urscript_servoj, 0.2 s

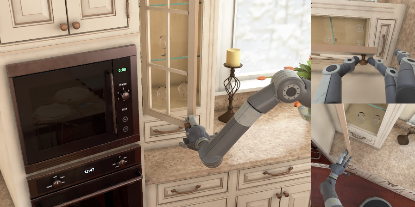R joints -14 59 -3 85 -130 93 -62, 795 -118 1181, 48 -87 0, 0 0 -100, 22, tips 0 -23 176, 30 96 176, 0 23 178, -30 96 176. Torso joints 930. Camera 536 1446 1972, 23 -89 -39, -97 -25 -2
servoj([-0.2434, 1.0380, -0.0567, 1.4858, -2.2684, 1.6280, -1.0778])
rq_move(218)
set_thumb([0.000, -0.023, 0.176])
set_index([0.030, 0.096, 0.176])
set_middle([0.000, 0.023, 0.178])
set_ring([-0.030, 0.096, 0.176])
set_torso([0.930])

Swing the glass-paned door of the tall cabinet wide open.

servoj([-0.2895, 1.1043, -0.0543, 1.3323, -2.2221, 1.6456, -1.1793])
rq_move(242)
set_thumb([0.000, -0.009, 0.171])
set_index([0.030, 0.095, 0.176])
set_middle([0.000, 0.001, 0.169])
set_ring([-0.030, 0.095, 0.176])
